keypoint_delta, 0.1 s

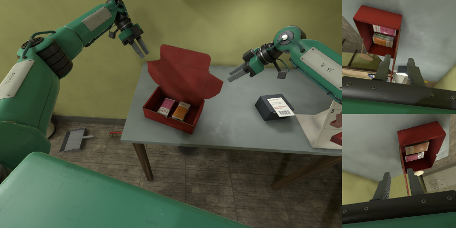R 250 405 519, -56 80 20, -42 -7 -91, 34. L -129 404 687, 52 80 -30, 41 8 91, 34. Base. Head 18 51. Camera 644, 0 78 62, 100 0 0

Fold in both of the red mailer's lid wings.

R482520505502500504498499496 L514520490501500505498500497 B500500500
